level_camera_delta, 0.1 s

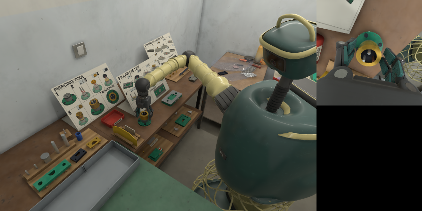R -87 806 889, 0 100 -1, 94 -1 -33, 74. Base. Camera 866, 0 63 78, 100 0 0

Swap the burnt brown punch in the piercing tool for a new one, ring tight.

R500499500500500500460 B500500500
